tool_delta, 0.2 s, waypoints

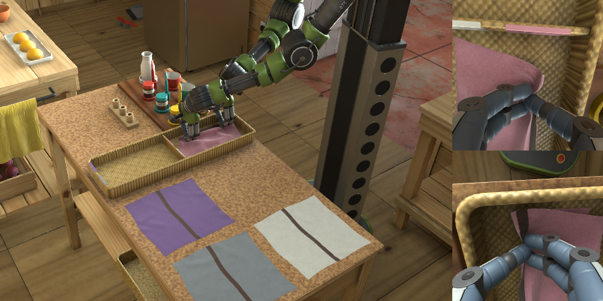R 30 1146 1638, 4 100 -7, 60 -8 -79, 0, tips 0 -5 142, 12 6 144, -12 4 144. L -99 1145 1546, -7 99 9, -54 -12 83, 0, tips 0 5 142, 12 -4 144, -12 -6 145. Base. Camera 1183, 2 61 79, 100 -3 0

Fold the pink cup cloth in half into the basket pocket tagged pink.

R500498502501500500500t500513493i500489495m500490495 L499502502500500500500t500487493i500510495m500511495 B500500500
